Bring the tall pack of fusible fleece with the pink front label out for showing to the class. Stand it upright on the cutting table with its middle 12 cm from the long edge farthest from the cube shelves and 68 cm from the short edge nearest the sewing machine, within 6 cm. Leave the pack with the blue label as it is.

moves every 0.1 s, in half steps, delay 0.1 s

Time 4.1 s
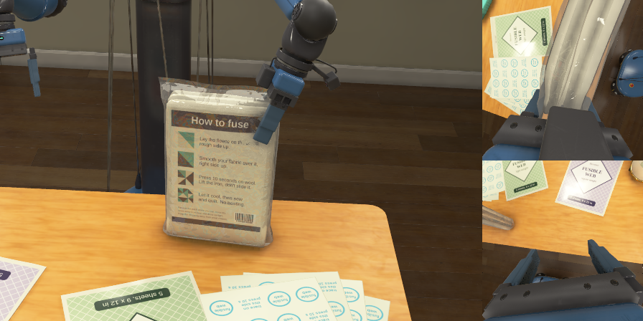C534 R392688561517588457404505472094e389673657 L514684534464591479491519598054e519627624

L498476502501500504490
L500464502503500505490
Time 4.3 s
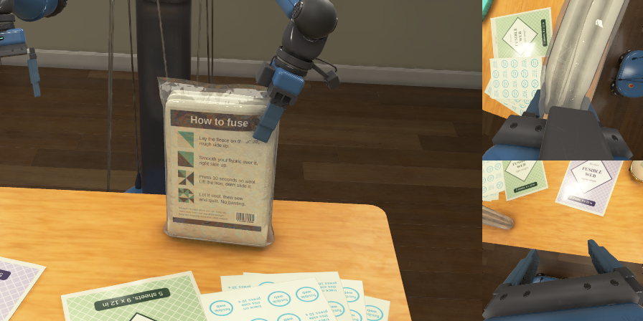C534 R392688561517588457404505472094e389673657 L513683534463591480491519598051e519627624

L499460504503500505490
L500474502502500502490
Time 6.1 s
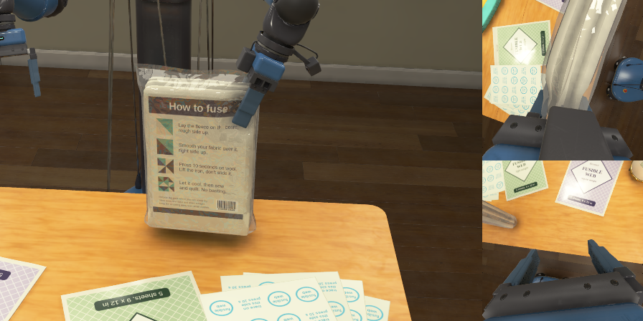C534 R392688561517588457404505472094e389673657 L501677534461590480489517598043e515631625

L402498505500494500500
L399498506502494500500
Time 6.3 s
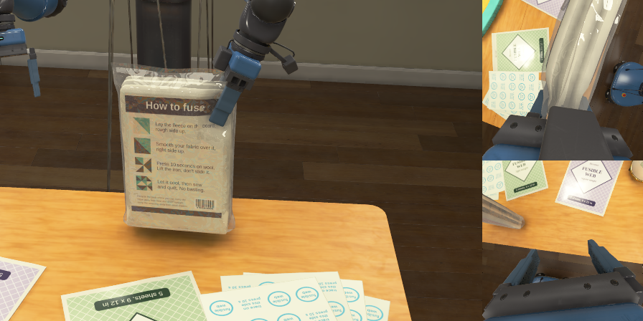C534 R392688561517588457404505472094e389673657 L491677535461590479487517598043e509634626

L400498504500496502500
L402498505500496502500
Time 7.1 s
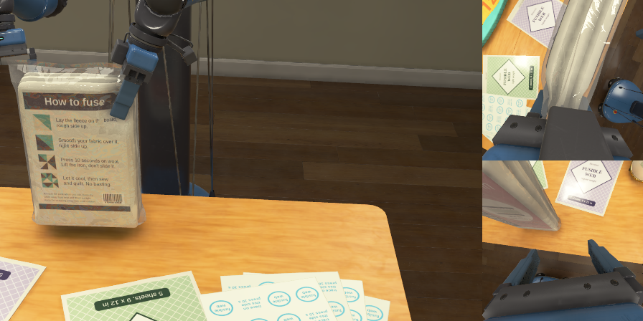C534 R392688561517588457404505472094e389673657 L446677536463590477479516597043e486635627

L434506505498498502500
L455518504
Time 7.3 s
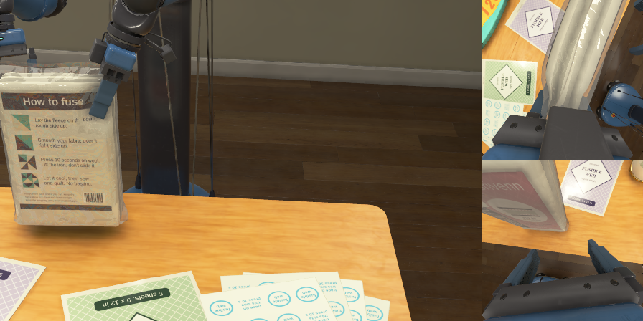C534 R392688561517588457404505472094e389673657 L437677537463590477478516596043e481632627

L475524502
L490522500
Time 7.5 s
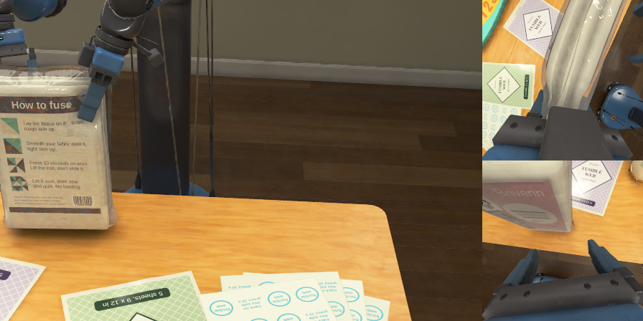C534 R392688561517588457404505472094e389673657 L433680537464590476477517596043e478632628

L500520500
L502516500
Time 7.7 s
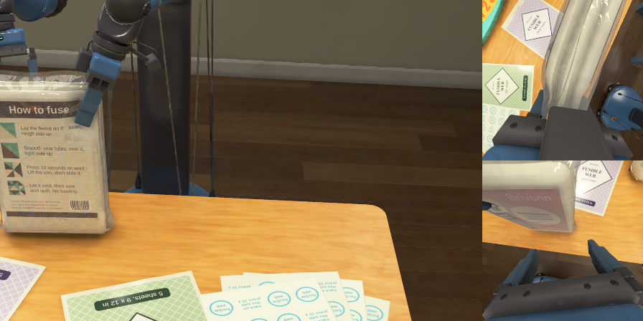C534 R392688561517588457404505472094e389673657 L432682537463590476478517596043e477631627

L502508502
L500502502
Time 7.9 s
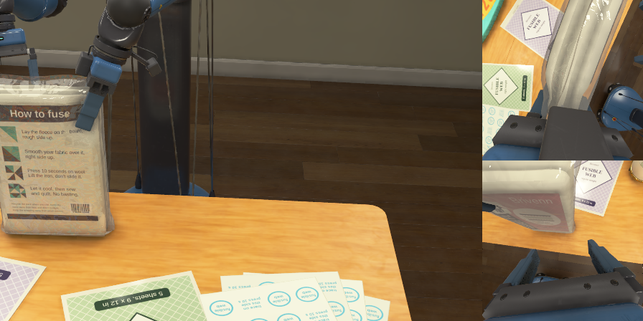C534 R392688561517588457404505472094e389673657 L432684537463590476478517596043e477631627

hold
hold
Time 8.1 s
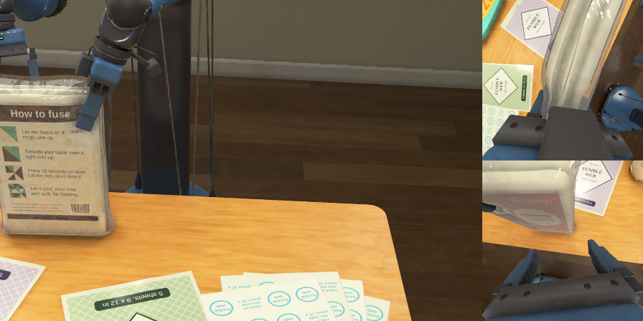C534 R392688561517588457404505472094e389673657 L432684537463590476477517596043e477631628

L500500500
L500500500502500500540
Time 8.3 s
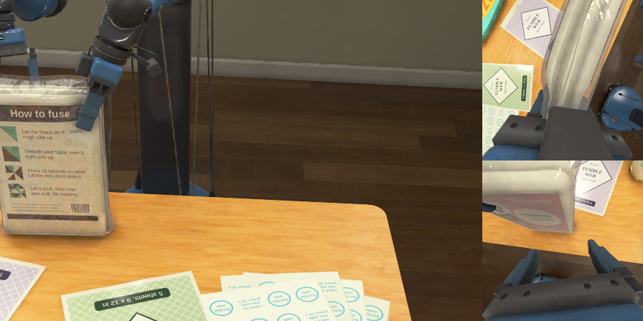C534 R392688561517588457404505472094e389673657 L432684537463590476478517596043e477631628

L500500500500500500540
L500500500500500500540
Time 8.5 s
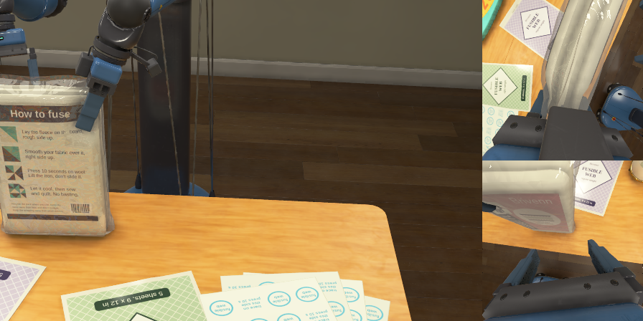C534 R392688561517588457404505472094e389673657 L432684537463590476478516596043e477630627

L500500502500500500540
L500500502500500500540
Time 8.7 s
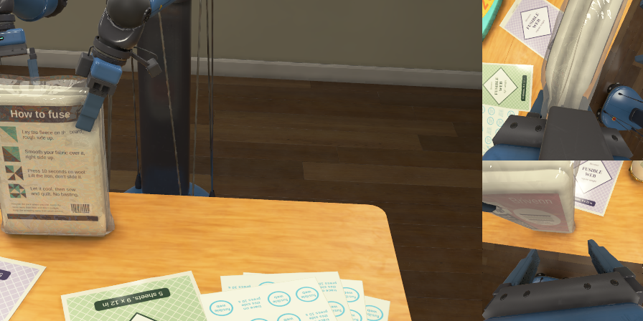C534 R392688561517588457404505472094e389673657 L432684537463590476478516596053e477630627

L500500500500500500532
hold
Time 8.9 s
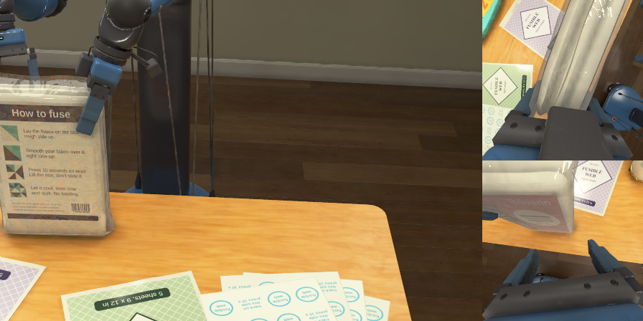C534 R392688561517588457404505472094e389673657 L432685537463590476478516596083e477631627

hold
L500500502
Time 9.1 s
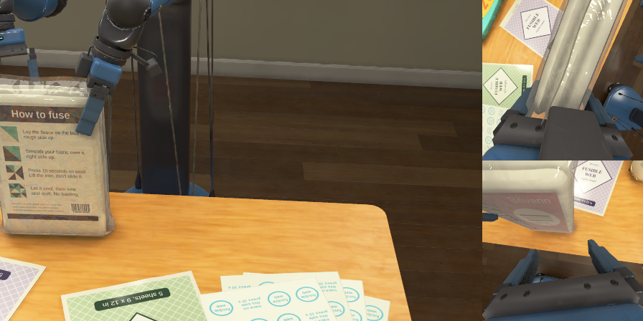C534 R392688561517588457404505472094e389673657 L432685537463590476478516596083e477630627

hold
hold
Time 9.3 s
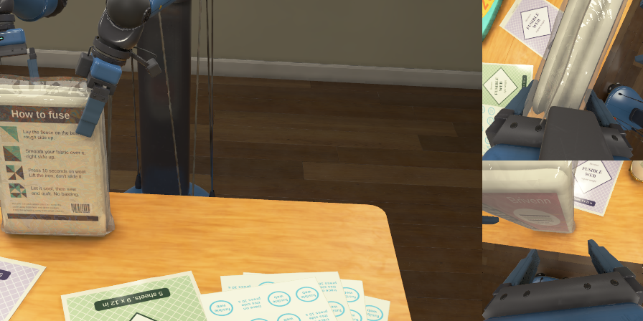C534 R392688561517588457404505472094e389673657 L432685537463590476478516596094e477630627

L500498500
L504488501
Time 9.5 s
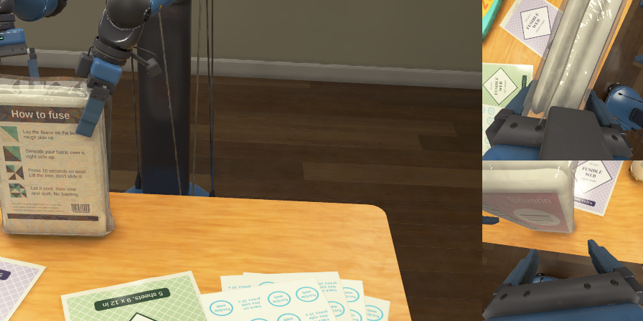C534 R392688561517588457404505472094e389673657 L432685537463590476478516596094e477631627

L513470504
L523448510
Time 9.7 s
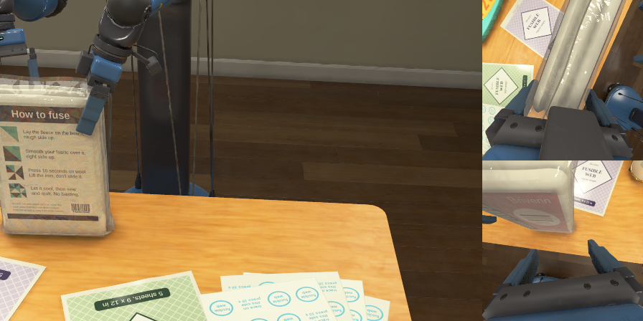C534 R392688561517588457404505472094e389673657 L433683537463590476478516596094e477631627

L530428513
L535414518
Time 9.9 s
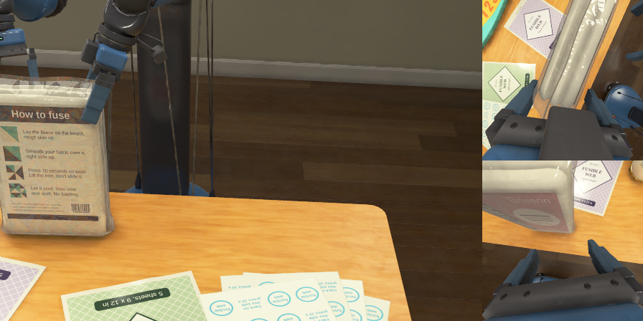C534 R392688561517588457404505472094e389673657 L436676538463590476477517596094e479634628

L537408521
L535416520
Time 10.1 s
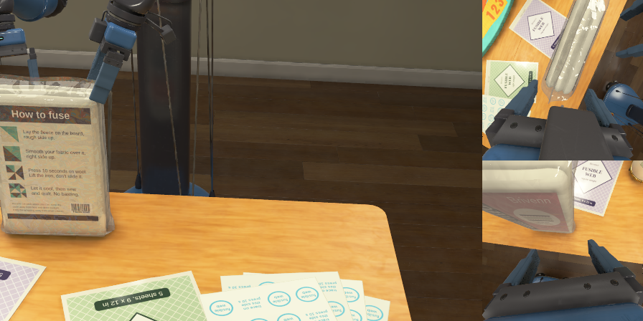C534 R392688561517588457404505472094e389673657 L440666540463590476477517596094e480636629

L529428519
L518450513
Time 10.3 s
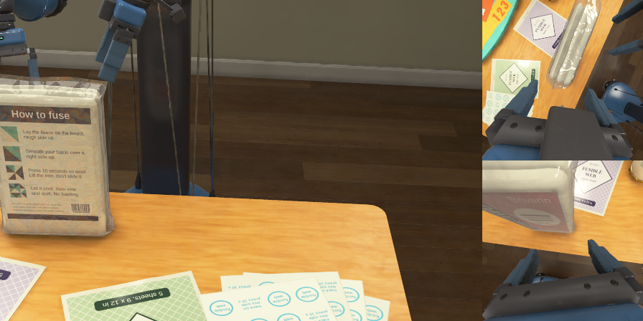C534 R392688561517588457404505472094e389673657 L444657542463590476477517596094e482636628

L507478505
hold
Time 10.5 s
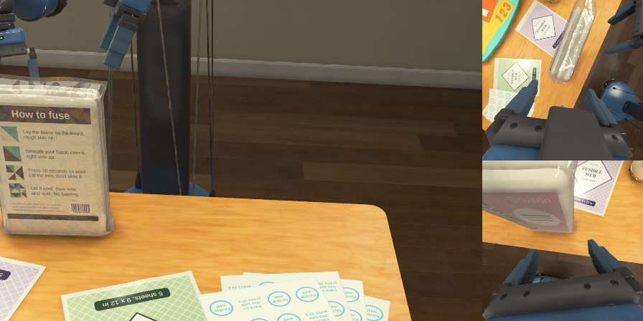C534 R392688561517588457404505472094e389673657 L445653544463590476477517596094e483635628

hold
L500498500
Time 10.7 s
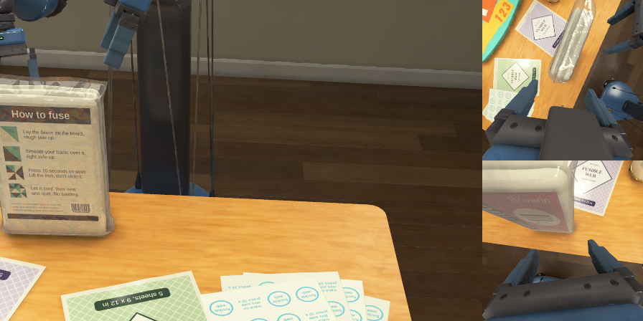C534 R392688561517588457404505472094e389673657 L445653543463590476477516596094e483635628

hold
hold
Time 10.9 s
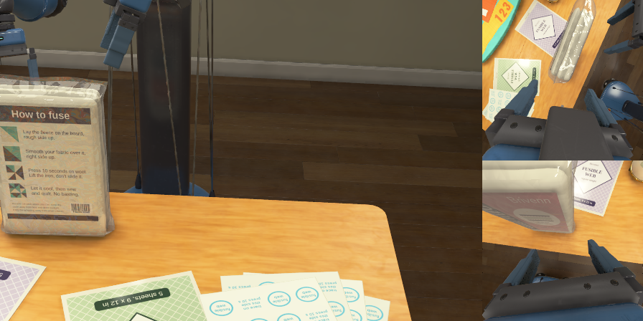C534 R392688561517588457404505472094e389673657 L445653543463590476478516596094e483635628

hold
hold
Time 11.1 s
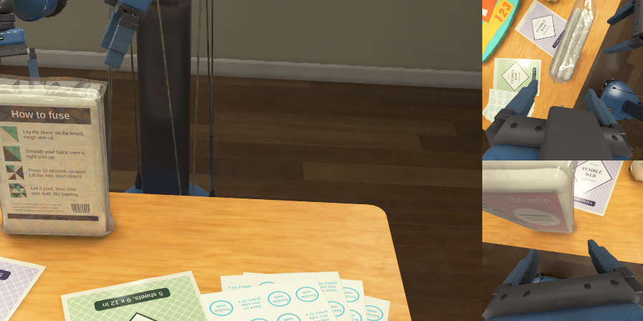C534 R392688561517588457404505472094e389673657 L445653543463590476478516596094e483635628

hold
hold
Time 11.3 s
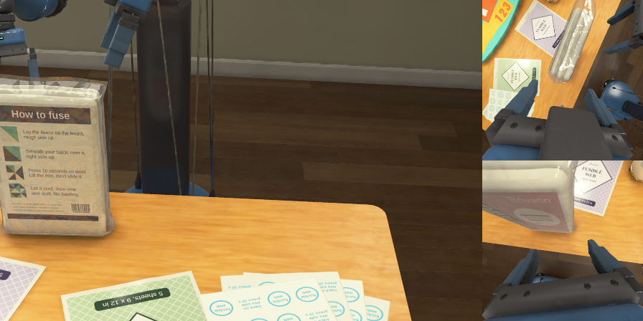C534 R392688561517588457404505472094e389673657 L445653543463590476478516596094e483635628

hold
hold
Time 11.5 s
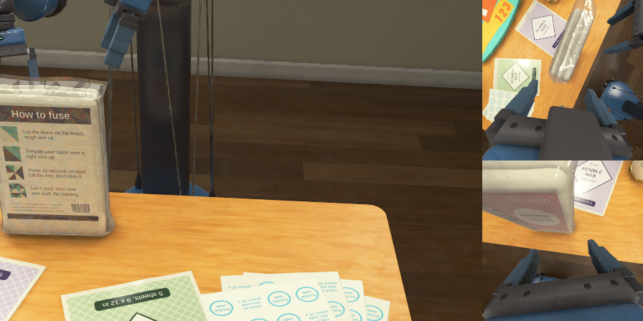C534 R392688561517588457404505472094e389673657 L445653543463590476478516596094e483635628

hold
hold
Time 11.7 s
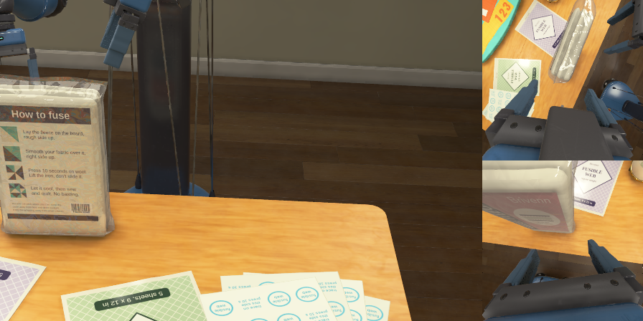C534 R392688561517588457404505472094e389673657 L445653543463590476478516596094e483635628

hold
hold
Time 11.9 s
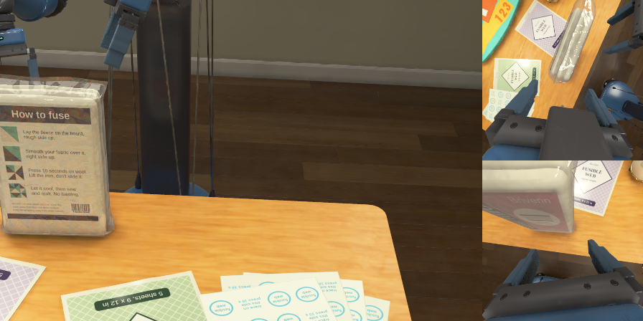C534 R392688561517588457404505472094e389673657 L445653543463590476478516596094e483635628

done
